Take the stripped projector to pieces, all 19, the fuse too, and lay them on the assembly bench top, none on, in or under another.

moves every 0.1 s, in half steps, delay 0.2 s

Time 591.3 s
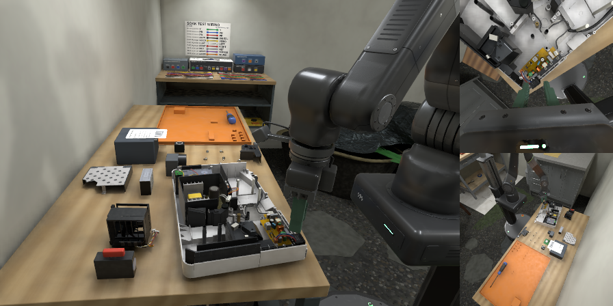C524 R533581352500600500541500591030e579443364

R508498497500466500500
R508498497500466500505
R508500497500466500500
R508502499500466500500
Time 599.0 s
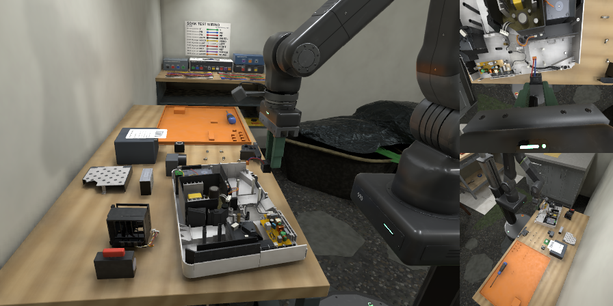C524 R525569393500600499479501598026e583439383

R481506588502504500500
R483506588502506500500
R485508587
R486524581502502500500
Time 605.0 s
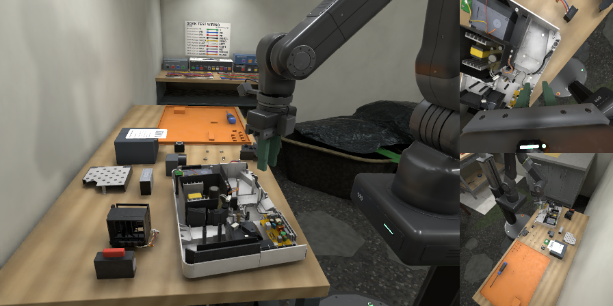C524 R522570385500600500572500570024e581440381

R511506441498536500500
R510508443498536500500
R510506443500534500500
R510506443500532500500
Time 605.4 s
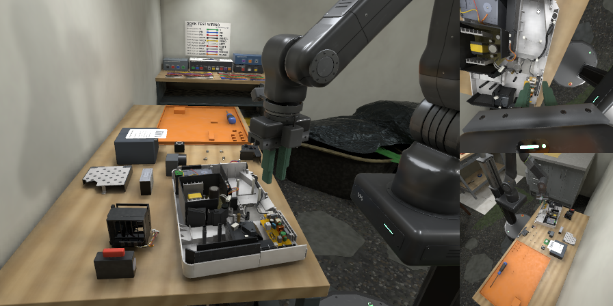C524 R524571372500600500588500548024e582440376

R512512443498522500500
R510520447498512500500
R507532461
R504542478
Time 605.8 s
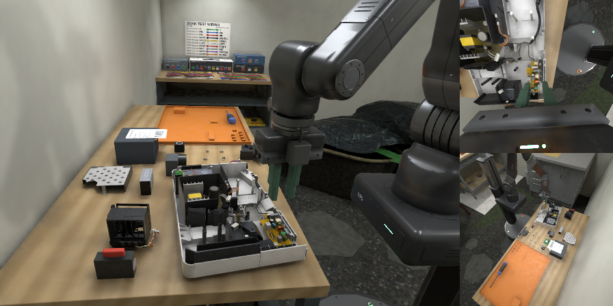C524 R526573359500600500596500527024e582441370

R504538494
R504528502
R502514504
hold
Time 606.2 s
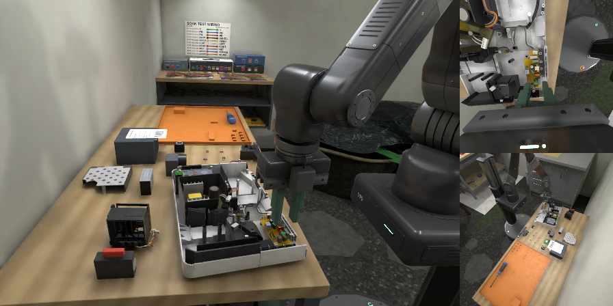C524 R527580353500600500597499525024e576444364

R502498502
hold
R502498502
hold
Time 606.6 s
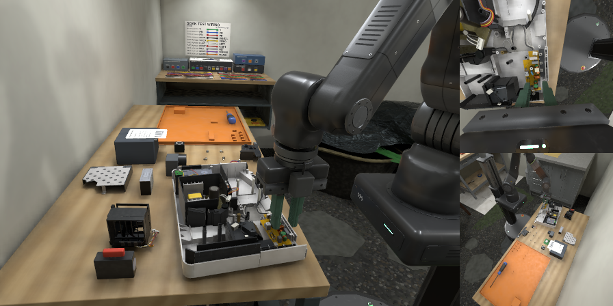C524 R527583354500600500597500525024e575445363

R500498504
hold
hold
R502500502
hold
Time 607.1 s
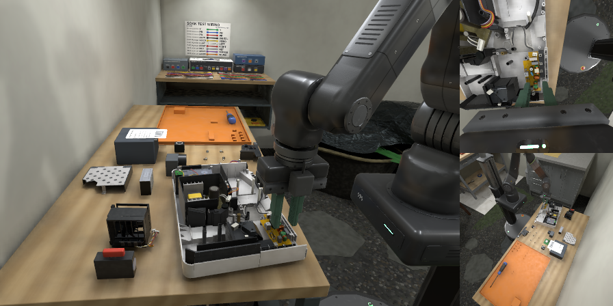C524 R527583354500600500597500525024e575445363

hold
R502504502
R502508504
R502508506
R502508504
R504512502
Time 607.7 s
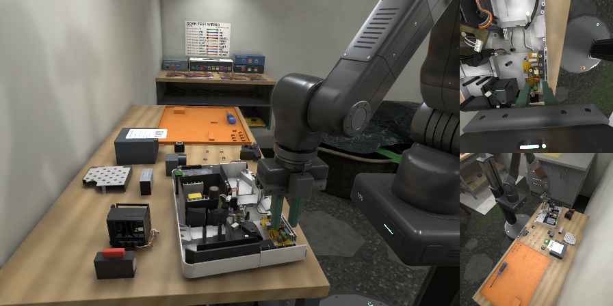C524 R527584355500600500597500525024e574445363

R504514502
R504510502
R502506500
hold
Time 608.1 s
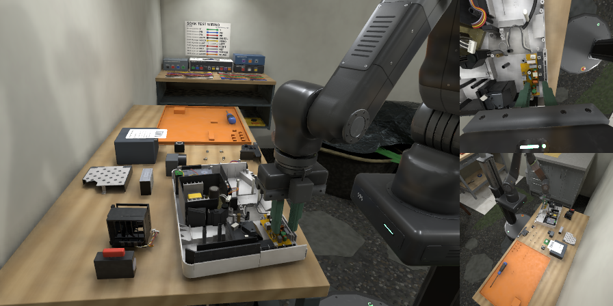C524 R528587355500600500597500525024e572447362

hold
hold
R502498502500500500494
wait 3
R502500502500500500494
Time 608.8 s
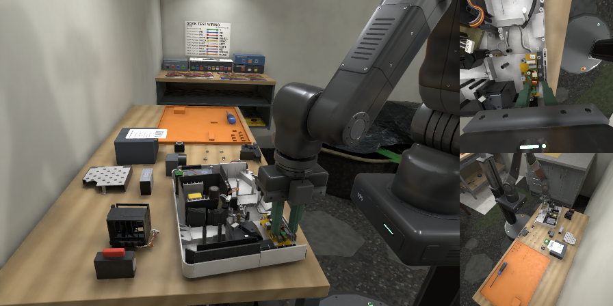C524 R528587355500600500597500525024e571447362

hold
R504500502500500500495
hold
R504500502500500500495
R504500502500500500504
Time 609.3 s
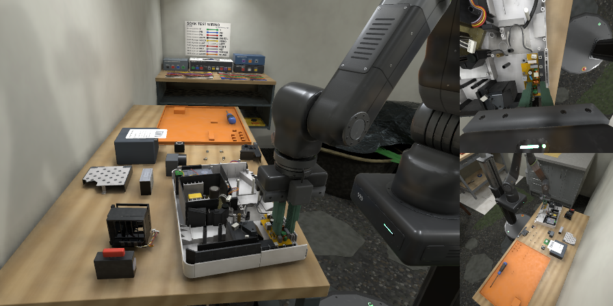C524 R528587355500600500597500525015e571447362

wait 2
R504496502
R504492502
R504488502
R502488502
R500490502
R500492500
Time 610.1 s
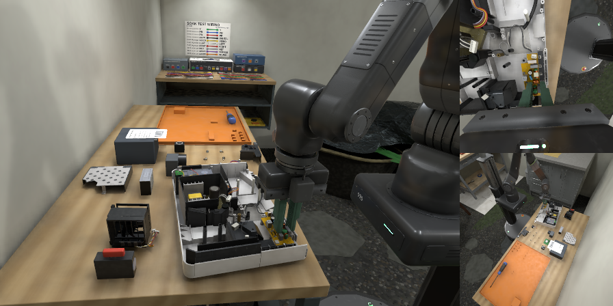C524 R528586355500600500597500525015e573446362

R502494500
hold
hold
hold
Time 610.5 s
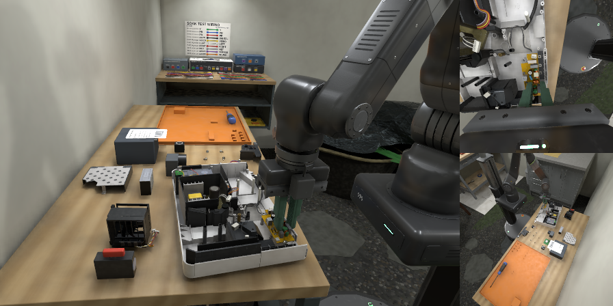C524 R528584355500600500597500525015e574445363

R500482502
R500464502
R498446502
R494438502
R477442508500496500500
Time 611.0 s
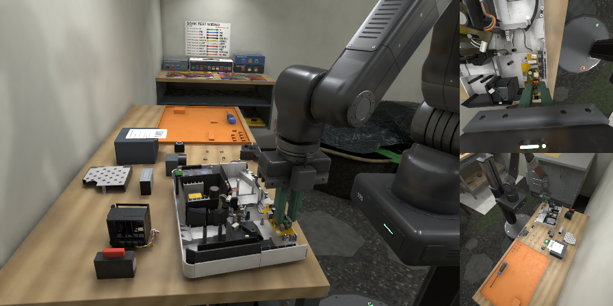C524 R528579355500600500597500525015e577444365

R461454513500488498500
R453474518500480498500
R451490518500474500500
R451498520502470502500
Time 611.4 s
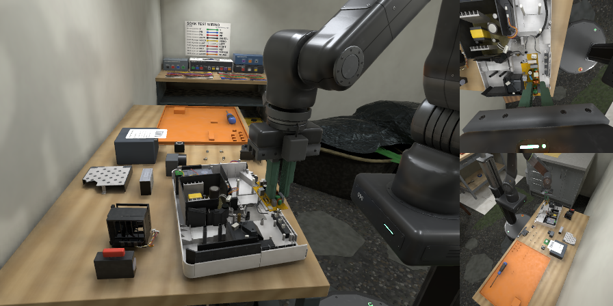C524 R523568356500600499596500529015e582440370

R452500522502468502500
R449500518500470500500
R449500516500470500500
R451500516500470502500
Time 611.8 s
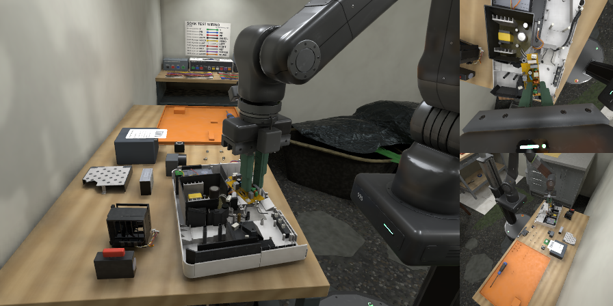C524 R510567361500600500585500552015e576443371

R453500520500470502500
R453500520500470500500
R451502516500470500500
R451500514500470502500
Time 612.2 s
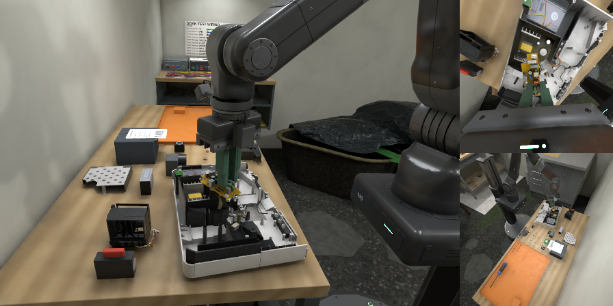C524 R499568364500600500571500570015e568446371

R451498516500470502500
R451498516500470500500
R451500518500470500500
R453500516500470500500
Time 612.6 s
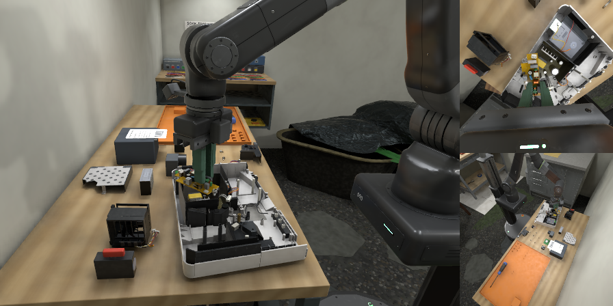C524 R489568367500600500555500583015e561450372

R453498516500470502500
R451498516500470502500
R451498514500470500500
R453496516500470500500
